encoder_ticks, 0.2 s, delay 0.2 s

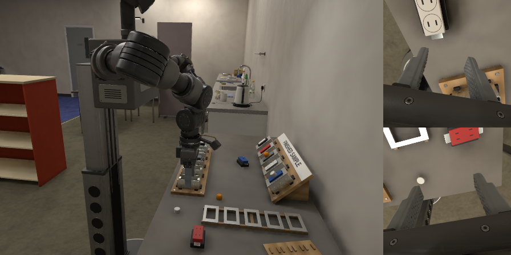R joints 101 56 -126 127 -65 -10 -24, 387 -364 207, 0 0 -100, 2 -100 0, 70. L joints 79 77 -122 112 -51 -17 0, 311 504 96, 0 0 -100, 87 -49 0, 51. Torso joints 930. Base. Camera 500 -1132 619, -14 95 -29, 99 15 2
3202,2681,619,3490,1313,1935,1772,70,2949,2928,663,3325,1471,1855,2050,51,930,0,0,2048

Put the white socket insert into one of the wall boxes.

3202,2680,619,3491,1312,1935,1772,70,2915,2963,671,3249,1514,1901,2138,51,930,0,0,2048
